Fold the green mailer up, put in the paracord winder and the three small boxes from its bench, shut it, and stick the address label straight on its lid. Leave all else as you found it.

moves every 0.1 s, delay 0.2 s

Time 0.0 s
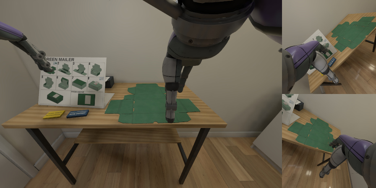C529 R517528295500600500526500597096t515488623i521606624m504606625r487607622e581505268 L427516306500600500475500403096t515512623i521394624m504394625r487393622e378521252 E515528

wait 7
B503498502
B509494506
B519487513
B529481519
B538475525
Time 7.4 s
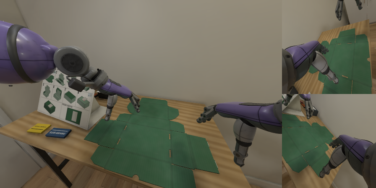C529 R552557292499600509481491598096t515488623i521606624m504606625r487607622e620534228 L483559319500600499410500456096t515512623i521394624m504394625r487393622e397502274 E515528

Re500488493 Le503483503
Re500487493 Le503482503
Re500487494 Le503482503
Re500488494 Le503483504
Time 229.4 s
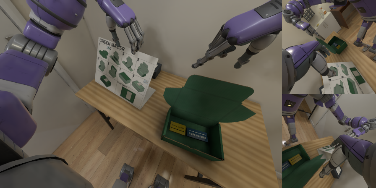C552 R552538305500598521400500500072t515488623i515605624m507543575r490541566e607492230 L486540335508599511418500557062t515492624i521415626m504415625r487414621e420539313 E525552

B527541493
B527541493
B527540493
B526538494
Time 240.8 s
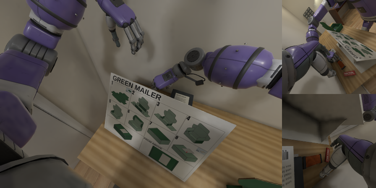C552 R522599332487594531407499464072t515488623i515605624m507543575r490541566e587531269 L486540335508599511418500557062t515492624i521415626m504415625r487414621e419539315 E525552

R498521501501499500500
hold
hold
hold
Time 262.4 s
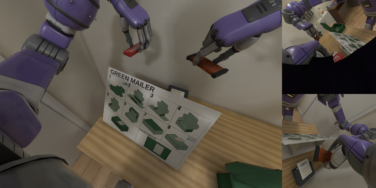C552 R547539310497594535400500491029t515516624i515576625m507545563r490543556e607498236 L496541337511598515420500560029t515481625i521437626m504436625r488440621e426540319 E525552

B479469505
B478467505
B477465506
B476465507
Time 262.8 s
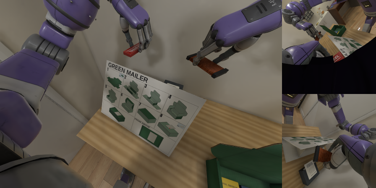C553 R547539310497594534400500491029t515516624i515576625m507545563r490543556e607498236 L497541337511598515420500560029t515481625i521437626m504436625r488440621e426540320 E525552

B475463507
B473461507
B473461507
B472459507
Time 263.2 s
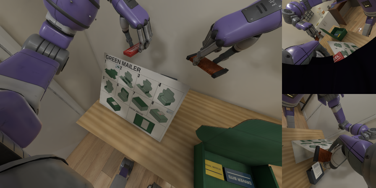C552 R547539310497594535400500491029t515516624i515576625m507545563r490543556e607498236 L497541337511598515420500560029t515481625i521437626m504436625r488440621e426540320 E525552

B472459507
B471458507
B471458508
B471459507
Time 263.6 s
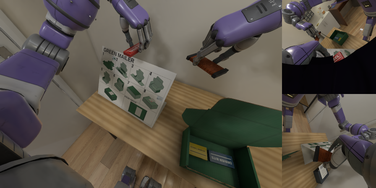C553 R547539310497594534400500491029t515516624i515576625m507545563r490543556e607498237 L496541337511598515420500560029t515481625i521437626m504436625r488440621e426540320 E525552

B472459507
B472458507
B472459507
Li500508498m500504499r499500500 B473461507
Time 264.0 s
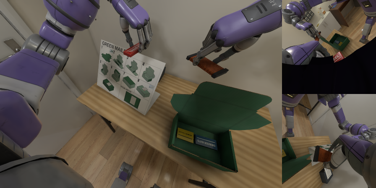C553 R547539310497594535400500491029t515516624i515576625m507545563r490543556e607498236 L497541337511598515420500560029t515481625i521437626m504436625r488440621e426540320 E525552

B474462507
B475464507
Lt500485497m500505498r501502500 B476466506
L500500501 B477467506
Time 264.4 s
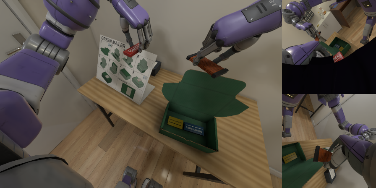C552 R547539310497594535400500491029t515516624i515576625m507545563r490543556e607498237 L496541337511598515420500560029t515480624i521436626m504436626r487440621e426540320 E525552

B479469505
B480471505
B482473505
B484476505
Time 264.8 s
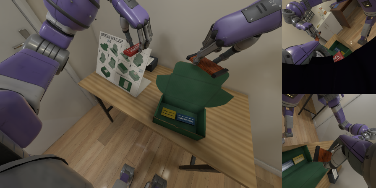C552 R547539310497594535400500491029t515516624i515576625m507545563r490543556e607498236 L497541337511598515420500560029t515480624i521436626m504436626r488441622e426540320 E525552

B486479504
B487481503
B489484502
R500500500 B491487502
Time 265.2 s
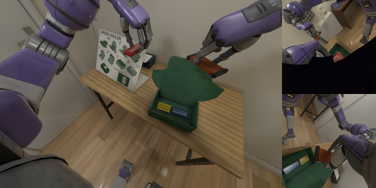C552 R547539310497594535400500491029t515516624i515576625m507545563r490543556e607498236 L497541337511598515420500560029t515480624i521436626m504436626r488441622e426540319 E525552

B493491502
B495494501
B497497501
hold
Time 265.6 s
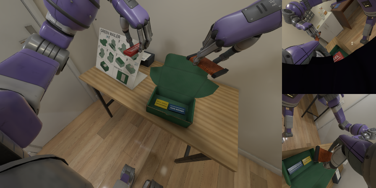C552 R547539310497594535400500491029t515516624i515576625m507545563r490543556e608498235 L496541337511598515420500560029t515480624i521436626m504436626r488441622e426540319 E525552

hold
hold
E491499
E468497
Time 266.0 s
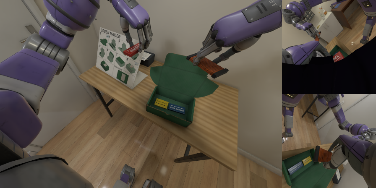C552 R547539310497594535400500491029t515516624i515576625m507545563r490543556e608498235 L497541337511598515420500560029t515480624i521436626m504436626r488441622e427540318 E525552

E437495
E414493
E410493
E431494
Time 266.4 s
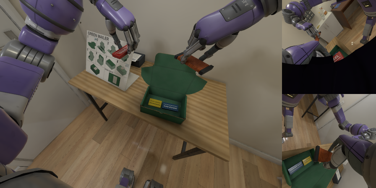C552 R535539315492594534403500477029t515516624i515576625m507545563r490543556e606499250 L481541335509598517412500548029t515480624i521436626m504436626r488441622e415540306 E517551

hold
hold
hold
hold
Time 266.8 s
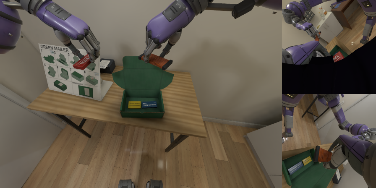C550 R510539321483594530413500451029t515516624i515576625m507545563r490543556e596499278 L453542325504598518402500521029t515480624i521436626m504436626r488441622e397541279 E501550

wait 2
L502502500
L509513501500499500500
L517526502500497500500
L522533503500496500500
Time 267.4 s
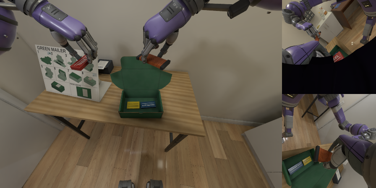C550 R509539321483594530414500450029t515516624i515576625m507545563r490543556e596499279 L452542325504598519402500520029t515480624i521436626m504436626r488441622e397541278 E500550

L522533503500497500500t501484497i500510497r499502499
L522534503500497500500t501485497i500509497
L522533502500497500500t500484497i500510497r500502499
L521532502500497499500t501482496m501506498
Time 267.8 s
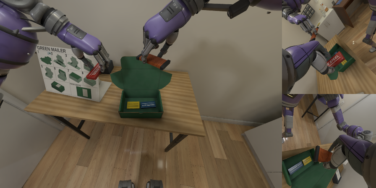C550 R509539321483594530414500450029t515516624i515576625m507545563r490543556e596499279 L460554326503598518401500516029t515480624i521436626m504436626r488441622e398547278 E500550

L521533502500497499500t501480496i499511497r501501500
L522534503500496500500m500507498
L522533503501496500500t501482496i499510497m500506498
L522533503501497500500t501481495i499512496m500507497
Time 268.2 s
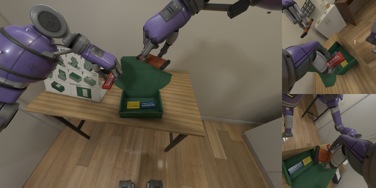C550 R509539321483594530414500450029t515516624i515576625m507545563r490543556e596499279 L469568327502598518401500512029t515480624i522436626m504436626r488443621e401555277 E500550

L521533502500497500500r500501500
L519530503
L516529504
L515527504
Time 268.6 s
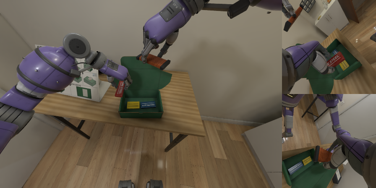C550 R509539321483594530414500450029t515516624i515576625m507545563r490543556e596499279 L478582328501598519400500507029t515480624i521436626m504436626r488444621e405562277 E500550

L514527503t501483497i500510497m500506498
L515528503t501485497i500509497m500505498
L514528504t501486498i500509498
L509526503t501484497e506508498
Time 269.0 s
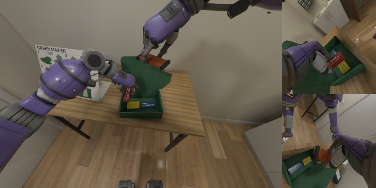C550 R509539321483594530414500450029t515516624i515576625m507545563r490543556e596499279 L485594330501598518400500506029t515480624i521436626m504436626r488444621e410567278 E500550

L504523502t502482497i499510497m500506498
L501521502t501485497i499508497m500505498
L502521502
L501521502
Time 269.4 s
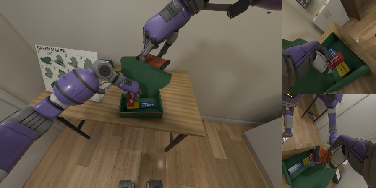C550 R509539321483594530414500450029t515516624i515576625m507545563r490543556e596499279 L489605331501598518400499506029t515480624i522436626m504436626r488445621e413571277 E500550

L501520502
L500515501
L500511500
L500508500
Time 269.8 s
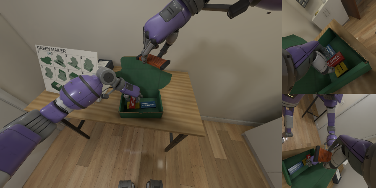C550 R509539321483594530414500450029t515516624i515576625m507545563r490543556e596499279 L489613332501598518400500506029t515480624i522436626m504436626r488445621e414574275 E500550

L500507500
L500507500
L500508500
L500508499
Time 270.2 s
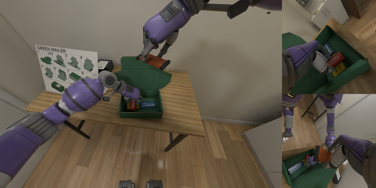C550 R509539321483594530414500450029t515516624i515576625m507545563r490543556e596499279 L489618332501598519400500506029t515480624i522436626m504436626r488445621e415576275 E500550

L500507499
L500506500t501484497i499510497r500499501
Lt501482496m501506498
L499505500t501480496i500510497
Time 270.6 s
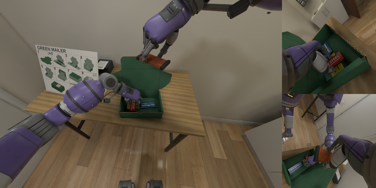C550 R509539321483594530414500450029t515516624i515576625m507545563r490543556e596499279 L489620332501598519400500506029t516480624i521436625m504436625r488445620e415577274 E500550

Lt501479495i500511497
Lt500484497i500508498m500504499r500499501
L499504499t500495499i499503499m500501499r500499500
L499502499t500501500i499500500m500499500
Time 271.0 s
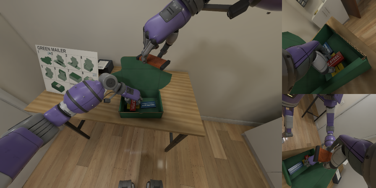C550 R509539321483594530414500450029t515516624i515576625m507545563r490543556e596499279 L489620333502598519400500506029t516481624i522437625m504437625r488446620e415577274 E500550

Lt500501500i500498500m500499500
Lt500501500i500497500m500498500r500497500
Lt500502500i500497500m500497500r500496500
L500502500500500500500t500505500i500491500m500493500r500491501
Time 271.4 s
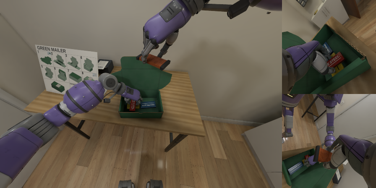C550 R509539321483594530414500450029t515516624i515576625m507545563r490543556e596499279 L489620332501598519400500506032t516483625i521436625m504435625r488446620e415577274 E500550

Lt500505500i500485500m500489500r500482502
Lt500501500i500484500r500475501
Lt499498500i500487500r499479501
L500501500t499496500r499494500
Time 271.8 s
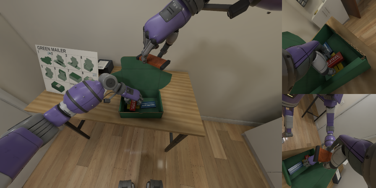C550 R509539321483594530414500450029t515516624i515576625m507545563r490543556e596499279 L489620332502598519400500506046t516487625i521426625m504426625r488432621e415577274 E500550

Lr499502501
L500500500t500497500i500503501
Lt500497500i500506501r500502500
Lt500497499i500506500
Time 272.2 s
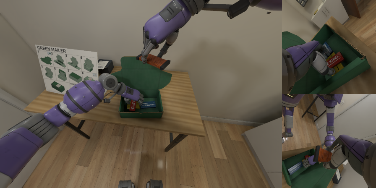C550 R509539321483594530414500450029t515516624i515576625m507545563r490543556e596499279 L489620332501598519400500506051t515485625i521416625m504423625r487421622e415577274 E500550

hold
Lt500499500i500503500
Lt500501500
L500499500i500502500
